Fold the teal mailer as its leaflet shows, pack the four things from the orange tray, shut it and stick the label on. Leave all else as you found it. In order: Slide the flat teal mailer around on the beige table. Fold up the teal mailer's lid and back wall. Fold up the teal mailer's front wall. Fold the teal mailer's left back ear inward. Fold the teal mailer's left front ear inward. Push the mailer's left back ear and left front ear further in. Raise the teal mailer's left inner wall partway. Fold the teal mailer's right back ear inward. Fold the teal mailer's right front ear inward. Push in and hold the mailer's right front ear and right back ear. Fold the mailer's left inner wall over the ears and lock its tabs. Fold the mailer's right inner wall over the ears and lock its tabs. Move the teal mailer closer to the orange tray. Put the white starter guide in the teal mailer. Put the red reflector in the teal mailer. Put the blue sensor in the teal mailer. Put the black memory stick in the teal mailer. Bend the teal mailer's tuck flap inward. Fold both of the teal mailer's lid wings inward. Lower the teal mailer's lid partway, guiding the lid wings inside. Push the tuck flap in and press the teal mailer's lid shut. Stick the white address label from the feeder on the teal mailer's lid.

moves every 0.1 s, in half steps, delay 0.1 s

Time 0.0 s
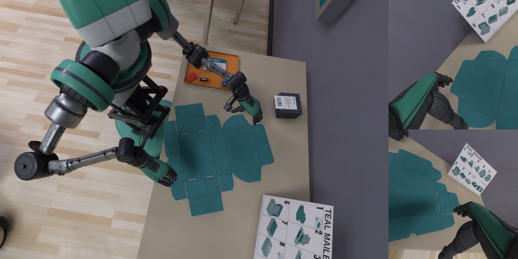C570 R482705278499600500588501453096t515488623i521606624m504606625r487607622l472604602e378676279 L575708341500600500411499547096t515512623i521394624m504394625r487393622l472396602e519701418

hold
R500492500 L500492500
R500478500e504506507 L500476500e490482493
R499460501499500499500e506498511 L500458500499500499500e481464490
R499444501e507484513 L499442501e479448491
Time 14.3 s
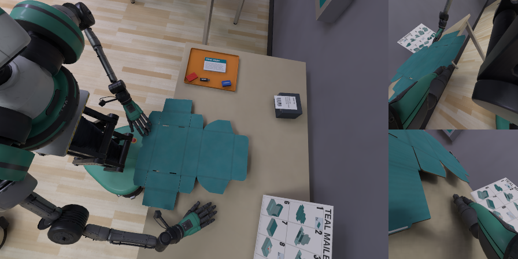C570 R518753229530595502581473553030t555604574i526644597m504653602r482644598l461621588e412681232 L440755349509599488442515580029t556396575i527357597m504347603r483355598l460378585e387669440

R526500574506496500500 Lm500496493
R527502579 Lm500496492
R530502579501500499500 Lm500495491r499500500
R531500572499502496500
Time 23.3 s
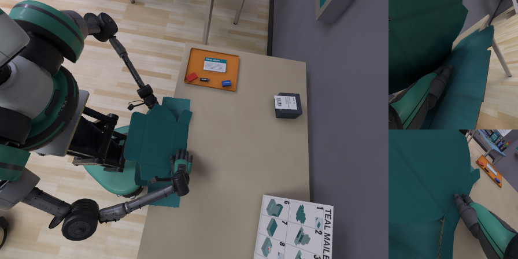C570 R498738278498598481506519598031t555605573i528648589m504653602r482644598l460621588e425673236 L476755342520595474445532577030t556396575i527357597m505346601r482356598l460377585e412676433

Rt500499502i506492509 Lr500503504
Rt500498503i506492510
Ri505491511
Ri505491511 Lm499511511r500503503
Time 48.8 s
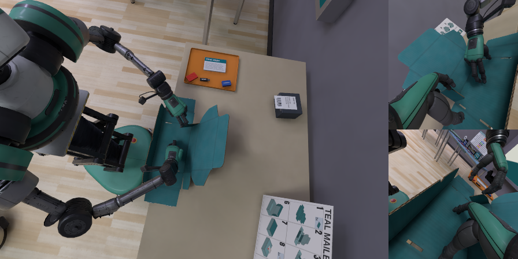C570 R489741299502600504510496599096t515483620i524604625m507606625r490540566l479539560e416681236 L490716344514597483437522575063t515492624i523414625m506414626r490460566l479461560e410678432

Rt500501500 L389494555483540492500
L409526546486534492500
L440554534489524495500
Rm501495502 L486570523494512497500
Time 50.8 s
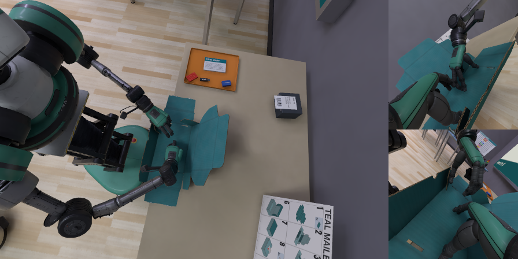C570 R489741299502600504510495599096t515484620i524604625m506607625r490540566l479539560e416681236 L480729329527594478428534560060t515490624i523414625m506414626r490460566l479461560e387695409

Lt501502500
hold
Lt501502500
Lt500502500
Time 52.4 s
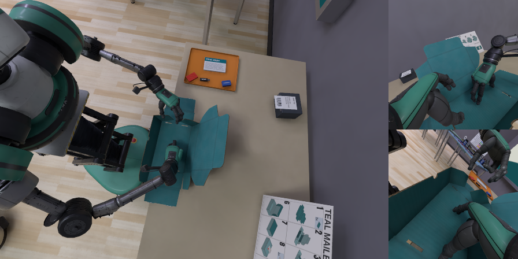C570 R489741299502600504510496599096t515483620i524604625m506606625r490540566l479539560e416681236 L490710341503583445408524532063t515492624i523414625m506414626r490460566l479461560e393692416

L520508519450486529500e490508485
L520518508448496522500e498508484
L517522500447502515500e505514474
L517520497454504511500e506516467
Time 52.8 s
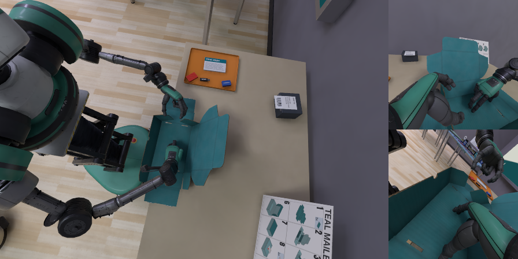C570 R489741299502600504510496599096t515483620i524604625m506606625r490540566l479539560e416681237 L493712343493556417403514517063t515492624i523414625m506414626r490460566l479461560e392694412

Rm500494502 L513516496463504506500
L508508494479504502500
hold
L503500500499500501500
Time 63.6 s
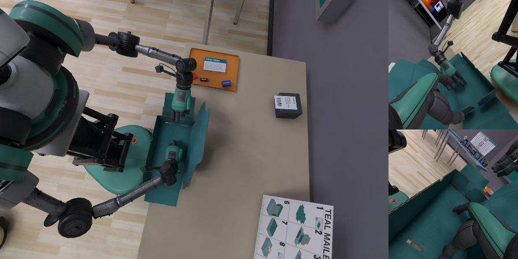C570 R489741299502600504510496599096t515483620i524604625m507607625r490540566l479539560e416681236 L498700343500600501517499599063t515492625i523414625m506414625r490460566l479461560e441677411

hold
hold
R494498494490502504500t500511504i500494501m500492501 L501502496
R494468494490506504500t500517504i500489500m500488500 L501502493
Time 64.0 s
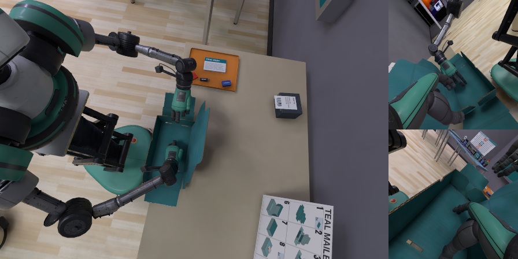C570 R488741299501600503510497599096t514484621i524603625m506606625r490540566l479539560e416681236 L498700343500600501517499599063t515492625i523414625m506414625r490460566l479461560e441677411

R496428496492508503500t501518504i500490500 L500502489
R496396496496510501500t500512502i500494499m500490500 L498502490
R488388489499508501500i500493499m500490500 L496502490
R484394476500506500500t500502499i500496500m500495500 L496502490
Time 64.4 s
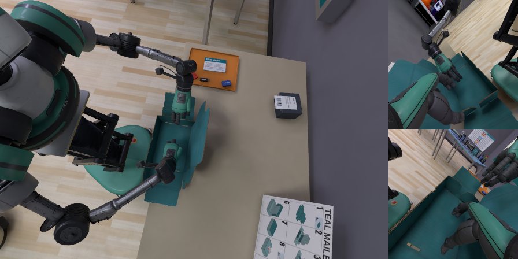C570 R487723298501600500517500599072t515504627i524591626m506590626r490540566l479539560e415677230 L498701341500600500517500599063t515492625i523414625m506414625r490460566l479461560e441678410

R479426447503514500500t500501498i500496500m500495500 L497502489
R477462414506522500500t500497499m500499500 L498504490
R474492392508530500500t501513500i500490500m500490499r500500498l500500498 L498504490
R475504385508532497500t500501500i500499500m500499500r500501500l500499500 L498502490
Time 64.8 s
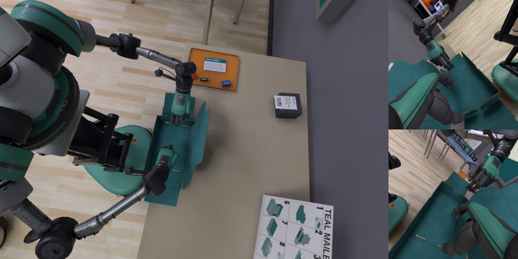C570 R483713283502600503530496595066t515505625i524585626m506585625r490540566l479539560e405672218 L497702339500600500517500599063t515492625i523414625m506414625r490460566l479461560e441678409

R475510385508532497500t500503500i500500499e411464437 L498500493
R477510389508532497500r500500501e415456444 L498502493
R478510393508530497500i500501500 L498502493
R478510401508528497500 L500502494
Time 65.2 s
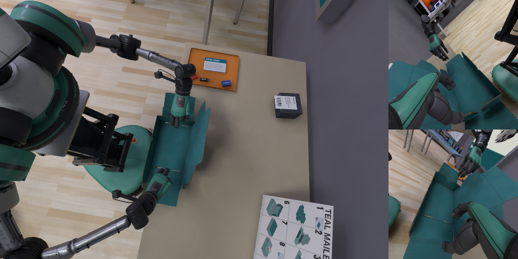C570 R478715261506599509550490586063t515508625i524585625m506585625r490540566l478538560e387664207 L497702337500600501517499599063t515492625i523414625m506414625r490460566l479461560e442678408

R483508420506522497500 L499500496
R488506441504518499500 L499502496
R495504468 L499502496
R498502487
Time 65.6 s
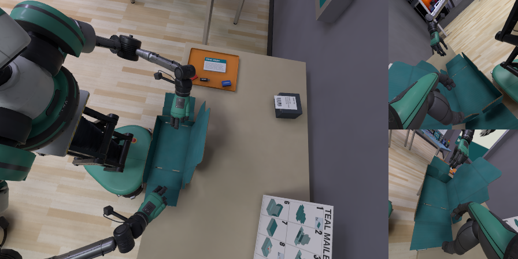C570 R475716248509599511560486578063t515508625i524585625m506585625r490540566l478538560e379658203 L497702336500600500517500599063t515492625i523414625m506414625r490460566l479461560e442679408

L500500500
hold
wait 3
L497498500
hold
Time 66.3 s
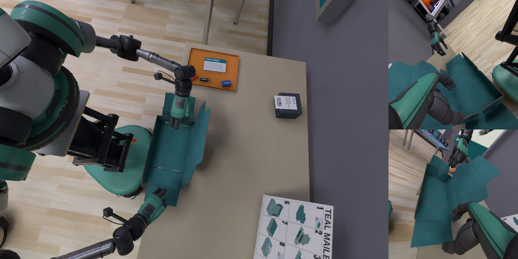C570 R475716248509599511560486579063t515508625i524585625m506585625r490540566l478538560e379658203 L497702336500600500517500599063t515492625i523414625m506414625r490460566l479461560e442679408

hold
hold
L497524480t500507499i500493500m500493500
L494550461t500512499i500488500m500488500
L490576444t500517499i500485500m500483500
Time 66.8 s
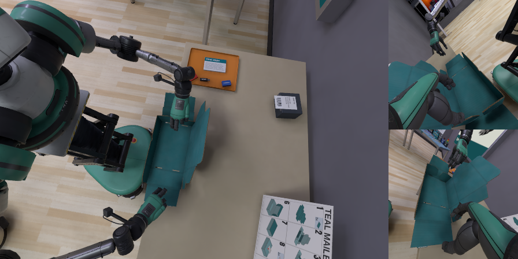C570 R475716248509599511560486579063t515508625i524585625m506585625r490540566l478538560e379658203 L496708331500600501517499599079t515500624i523405626m506406626r490460566l479461560e441680406

L490588441t500515499i500486499m500485500
L492604453499500499500
L494610472
L497600489
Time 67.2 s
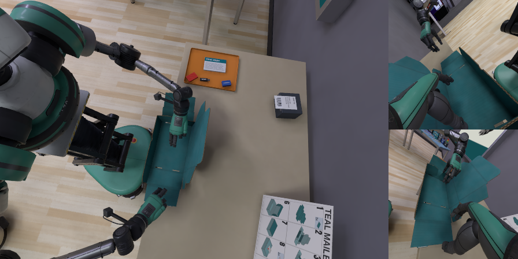C570 R475716248509599511560486579063t515508625i524585625m506585625r490540566l478538560e379658203 L495726323500600500517500599096t515512623i524394624m506394626r490460566l479461560e439685399

L499582496
L500556500
L499536501
L500524500
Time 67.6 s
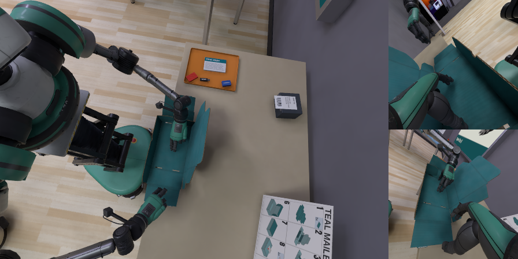C570 R475716248509599511560486579063t515508625i524585625m506585625r490540566l478538560e379658203 L494739323500600500517500599096t515512623i524394624m506394626r490460566l479461560e436688397

L500522500
hold
hold
Lm499499501
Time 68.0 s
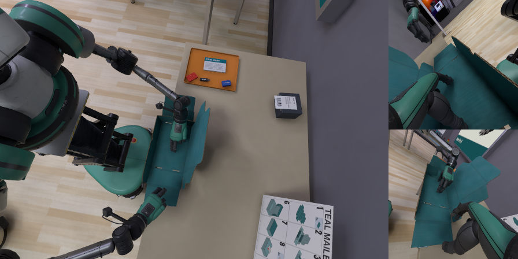C570 R475716248509599511560486579063t515508625i524585625m506585625r490540566l478538560e379658203 L494740323501600498517502599096t515512623i524394624m507395625r490460566l479461560e436688397

Lt501500500
Lm498498501
hold
hold
Lt501499500m498497501
Lm497497501
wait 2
Lt501499500m497497501
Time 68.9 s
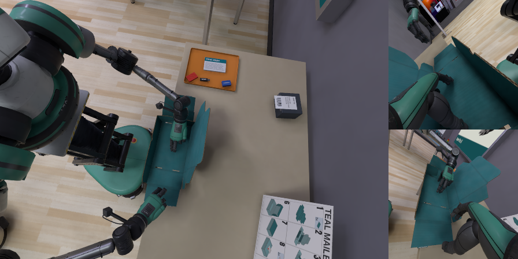C570 R475716248509599511560486579063t515508625i524585625m506585625r490540566l478538560e379658203 L494740323501600497517502598096t515512622i524394624m507394625r490460566l479461560e436688397

hold
Lt501499500m497496501
Lt501497500
R508504497500504500500 L500518500t502496501m497496501
R531520491503514497500 L500520500t502496501
R558536483506524497500 L500522500
R583552477507534496500
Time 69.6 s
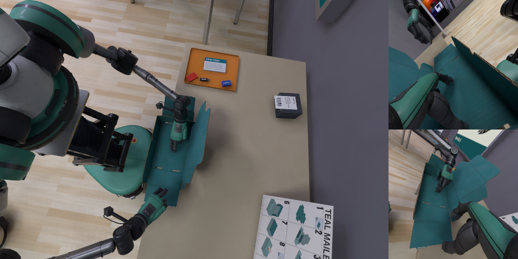C570 R480719247511599512566484573063t515508625i524585625m506585625r490540566l478538560e381662205 L494740323501600497517502598096t515512622i524394624m506393625r490460566l479461560e436688397

R600558480507538493500
R605562501506532494500 Lm497498501
R597554529501520496500 L499522501
R562538560 Lt500496501m497499501
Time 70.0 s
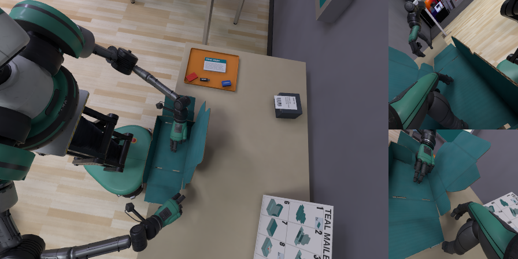C570 R497729246516598513579480558063t515508625i524585625m506585625r490540566l478538560e393674215 L494740323501600497517502598096t516512622i524394624m506393625r490460566l479461560e436688397

R517520575499504499500
R460508559499504499500
R423504540499508499500
R410504541500512500500
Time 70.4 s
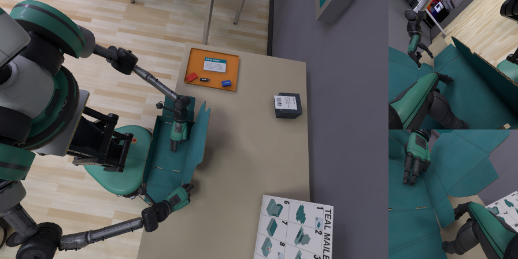C570 R497733258517598511581479555063t515508625i523586625m506585625r490540566l478538560e389675215 L494740323501600497517502598096t516511622i524394624m506393625r490460566l479461560e436688397

R423506565501512501500 Lm497500501
R452506587500514503500
R484508598499514504500
R517512597497518506500i501500500
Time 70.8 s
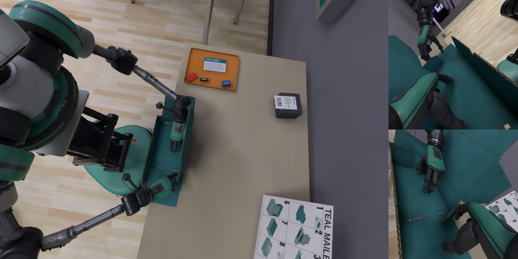C570 R484734272518598509586480547063t515508625i523585625m506585625r490540566l478538560e381681219 L494740323501600497517502598096t515512622i524394624m506393625r490460566l479461560e436688397

R543516585497518509500
R555514564497518509500
R550512540496516507500 Lm498501501
R533506518
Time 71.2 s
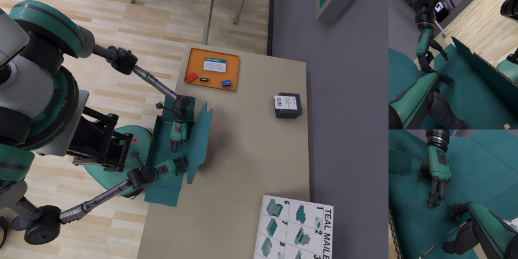C570 R491736287514599506592485537062t515508625i524585625m506585625r490540566l478538560e390692235 L494740323501600498517502598096t515511622i524394624m506393625r490460566l479461560e436688397

hold
Lm498501502
Rm500502500
hold
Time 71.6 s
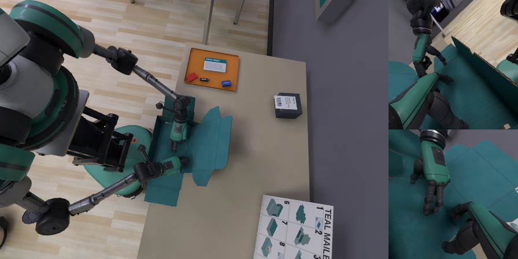C570 R493737288513599505593486534062t515508625i524585625m506585625r490540566l478538560e391692236 L494740323501600498517502598096t515511622i524394624m506393625r490460566l479461560e436688397

Lt500496501m498501502
hold
Lm498502501
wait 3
R506504497
hold
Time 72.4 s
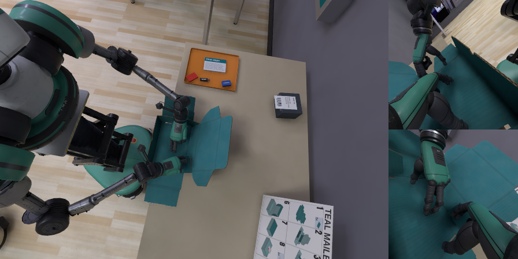C570 R493737288513599505593486535063t515508625i524585625m506586625r490540566l478538560e391692236 L494740323501600498517502598096t515512622i524394624m506393625r490460566l479461560e436688397

Lm498502502
hold
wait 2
R494474494501498499500 Lm498503502
R483444489501494499500
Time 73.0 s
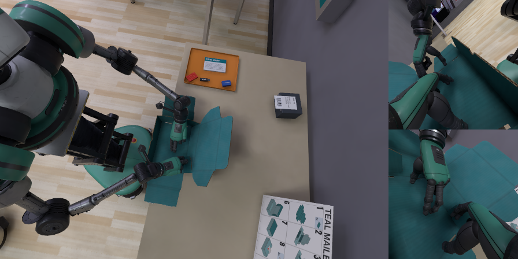C570 R493735288513599505593486535063t515508625i524585625m506586625r490540566l478538560e391692235 L494740323501600497517502598096t515512622i524394624m506393625r490460566l479461560e436688397

R473420482501490499500m499500500
R461418482503486497500
R436430486505476491500
R408448489508468489500m501499500
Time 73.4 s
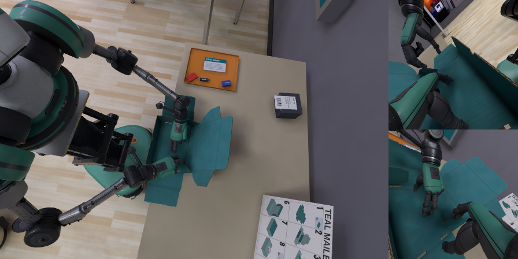C570 R485720285517598508588481543063t515508625i524586625m506586625r490540566l478538560e385686225 L494740323501600497517503598096t516512622i524394624m506393625r490460566l479461560e436688397

R388470487511462486500
R384490485512460484500 Lt499496501
R395518485512464487500
R418542487508470491500
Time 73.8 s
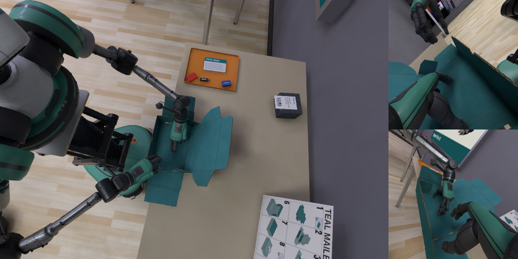C570 R463716283524595520572469562063t515508625i524586625m507585625r490540566l478538560e369666208 L494740322501600497517503598096t515512622i524394624m506393625r490460566l479461560e436688397

R459568488504482496500
R500580486
R546558481 Lm499503501
R579524476501500501500
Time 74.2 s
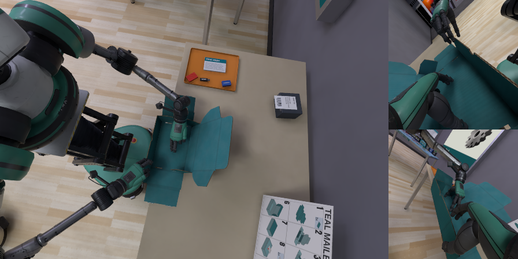C570 R460729281524594524566466567063t515508625i524586625m507585625r490540566l478538560e370663206 L494740322501600497517503599096t515512622i524394624m506393625r490460566l479461560e436688397

R596502492501502501500
R594500518500508500500
R576500540500522500500e524580562
R556500546500536500500t499502500e495590581
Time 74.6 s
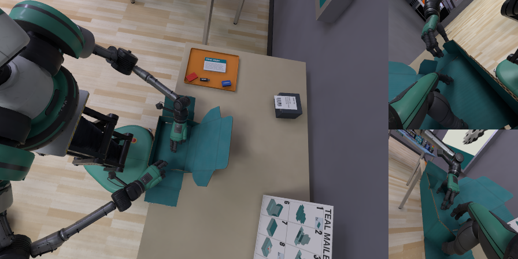C570 R478730283525594523570466563064t515506625i524586625m507585625r490540566l478538560e380675214 L494740322501600498517502599096t515512622i524394624m507394625r490460566l479461560e436688397

R538500547500548500500t499503499e468602608
R521500551499556499500e446608643
R500500552499560499500t500504499
R480502547499558499500t501503500 Lm498503502
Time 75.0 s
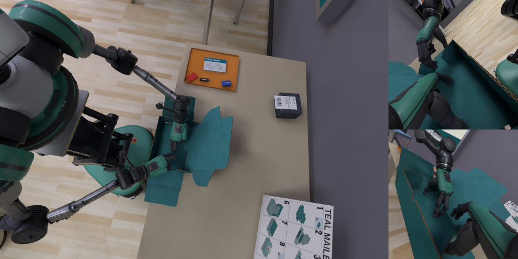C570 R482730294532594512589466531062t513509624i524586625m507585625r490540566l478538560e372695239 L494740322501600498517502599096t515512623i524394624m507393625r490460566l479461560e436688397

R467502540500548500500
R462502530500532500500t502501501
R469500520499518499500e457500550
R483502509t502499501 Lm498504502
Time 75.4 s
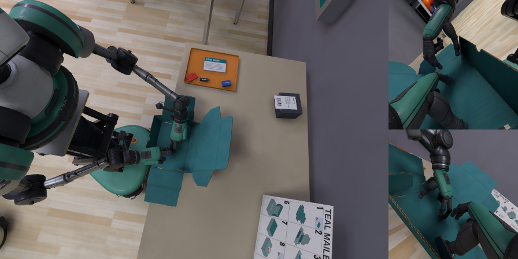C570 R475729300534594506593465514060t514511624i524586625m507585625r490540566l478538560e359699260 L494740323501600498517502599096t515511623i524394624m506393625r490460566l479461560e436688397

hold
Rt501498500
Rt501498500
hold
Rt501498500
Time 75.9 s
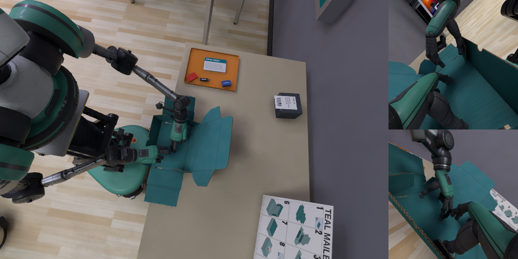C570 R475729300534594505593465514061t515509625i524586625m507585625r490540566l478538560e358699261 L494740322501600498517502599096t515511623i524394624m506393625r490460566l479461560e436688397

hold
Rt500498499 Lm499505503
Rt500498499
R506488497
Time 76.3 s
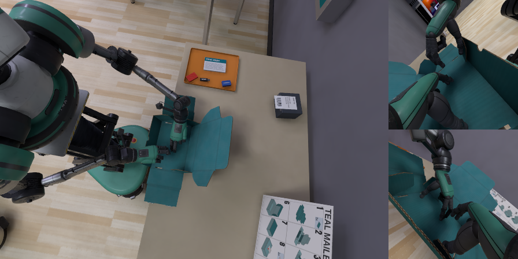C570 R475730300534594505593465514062t516509624i524586625m507585625r490540566l478538560e358699261 L494740322501600497517502599096t515511623i524394624m506393625r490460566l479461560e436688397

R515464490501496501500
R527438481503494503500
R532424472509494503500t499499500
R526430467521500507500t499500500 Lt500497500m498504501
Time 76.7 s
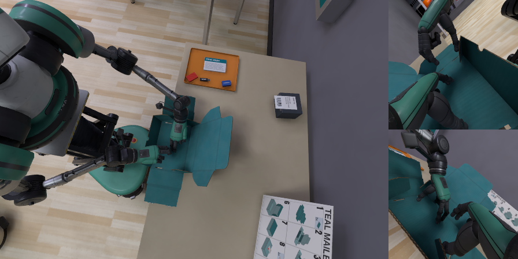C570 R478721298534594507593466515063t516507624i524586625m507585625r490540566l478538560e365699256 L494740322501600497517503599096t515511623i524394624m507394626r490460566l479461560e436688397

R515456462538506512500t500501501
R506478459550512517500
R503490456556514517500 Lt500496501
R503492456556512517500
